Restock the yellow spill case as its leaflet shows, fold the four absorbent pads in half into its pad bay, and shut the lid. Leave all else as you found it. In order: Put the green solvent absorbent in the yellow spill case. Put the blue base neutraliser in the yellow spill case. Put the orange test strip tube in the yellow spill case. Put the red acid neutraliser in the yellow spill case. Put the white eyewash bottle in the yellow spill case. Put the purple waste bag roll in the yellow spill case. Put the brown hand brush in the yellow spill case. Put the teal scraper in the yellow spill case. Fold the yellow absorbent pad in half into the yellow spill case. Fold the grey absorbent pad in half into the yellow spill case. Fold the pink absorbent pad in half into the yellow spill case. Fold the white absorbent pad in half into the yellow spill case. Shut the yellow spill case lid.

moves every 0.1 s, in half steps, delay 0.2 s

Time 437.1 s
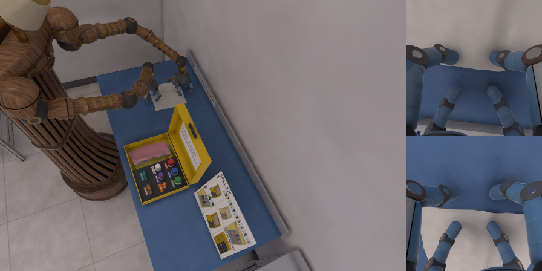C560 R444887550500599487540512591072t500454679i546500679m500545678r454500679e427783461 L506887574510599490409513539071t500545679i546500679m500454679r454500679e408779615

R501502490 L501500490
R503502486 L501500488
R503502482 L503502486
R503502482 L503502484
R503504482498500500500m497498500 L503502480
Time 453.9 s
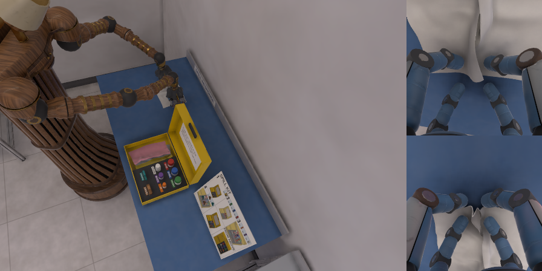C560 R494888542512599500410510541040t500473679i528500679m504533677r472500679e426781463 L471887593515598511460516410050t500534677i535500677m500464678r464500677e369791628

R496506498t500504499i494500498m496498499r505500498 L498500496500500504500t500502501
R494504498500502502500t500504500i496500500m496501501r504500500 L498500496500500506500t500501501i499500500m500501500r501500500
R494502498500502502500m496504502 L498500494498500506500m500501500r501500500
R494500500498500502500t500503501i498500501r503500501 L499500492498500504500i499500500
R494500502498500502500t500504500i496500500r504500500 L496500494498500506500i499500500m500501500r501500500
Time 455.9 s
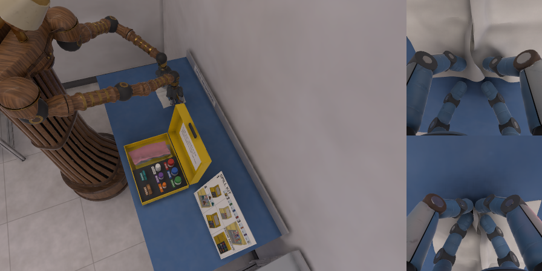C560 R493888543507600498409507541021t500484677i515500677m502525676r485500677e418782474 L470888591509599508459511409042t500531677i530500677m500469677r469500677e373790628

R492494493e485502521 L500496498t500503502i505500503m500496503r495500503
Re478500527 Lt500500502i502500503m500498503r498500503
Ri495499498 L500498498i501500503m500499503
Rt500502499r503500499 L500498498t500497501i498500501m500503501r502500501
Lt500496500i496500500m500505500r504500500
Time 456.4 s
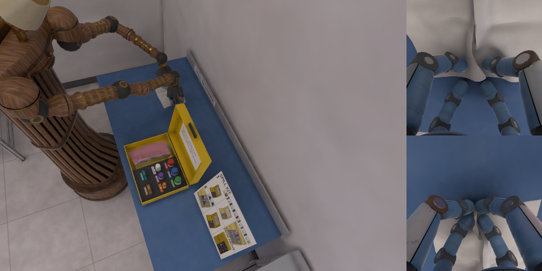C560 R493889543506600498409507541015t500487677i514501676m500521676r488500676e414783479 L470887592509599509459511409040t500530678i529500678m500471678r470500678e373790628

Rt500503499r504500499 L502500500t500496500i495500500m500505500
Rm500498499r504500498e493502508 Lt500495500i495500500m500505500r504500500
L500498500t500496500i495500500m500505500r504500500
Ri494499497r504500498 Lt500495500i495500500m500506500r504500501
Lt500495500i495500500m500506500r504500500
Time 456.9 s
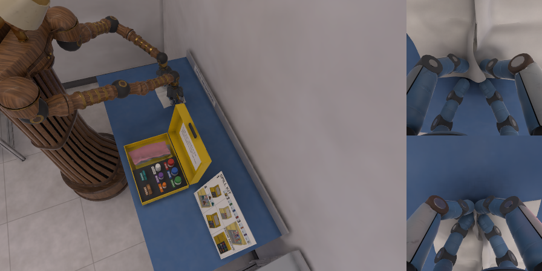C560 R493889543507600498409507541014t500487677i514501677m500521676r488500676e414782480 L471887591508599508459511409030t500525679i524500679m500476679r474500678e373790628

Rt500503498 Lt500495500i495500500m500506500r505500500
Lt500495500i495500500m500506500r506500500
Lt500495500i494500500m500506500
Lt500495500i494500500m500506500r505500500
Lt500495500i493500499m500507499r506500500
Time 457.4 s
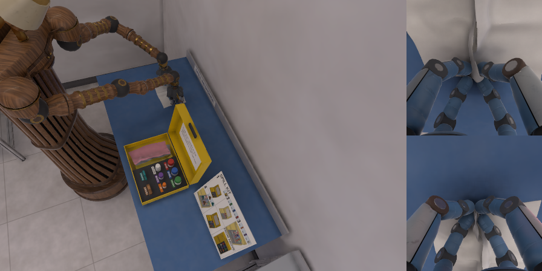C560 R493889543507600498409507541014t500487677i514501677m500520675r488500676e413782480 L471887592509599509459511409014t500518679i518500679m500484680r480500679e373790628

Lt500494500i493500499m500507499r506500500
Lt500494499i492500498m500508501r507500499
Lt500498499i496500498m500509500r509500498
Lt500494497i491501496m500508496r508500496
Lt500490495i486501493m500512491r513500493
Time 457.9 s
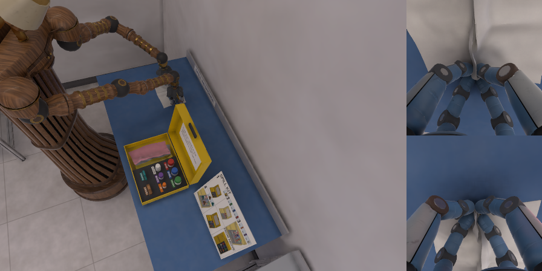C560 R493888543507600498409507541014t500487677i514501677m500520675r488500676e413782480 L471887592509599509459511409005t500514681i515499682m500489682r484500681e373790628

Lt500488494i484500492m499514489r515500491
hold
hold
Lm500514492
hold
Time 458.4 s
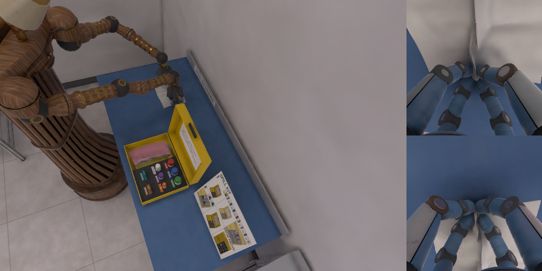C560 R493889543507600498409507541014t500487677i514501677m500520675r488500676e413782480 L471887592509599509459511409003t500513680i514498681m500490681r486498681e374790628

Re509504489
R492492493e513506481
R493492492e515506479 L496498498
R493492491e515506481 L496494498
R491488491 L496492498
R491484491 L496488498
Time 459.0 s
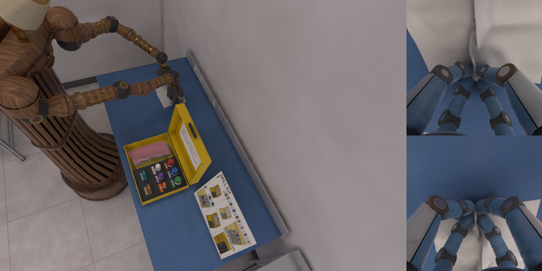C560 R493888543507600498409507541014t500487677i514501677m500520675r488500676e416783477 L471887592509599508459511409003t500513680i514498681m500490681r486498681e373790628

R491482491 L496484496
R489480491 L494480496
R489478491 L494478498
R491476491 L494476498
R492474493 L492476495
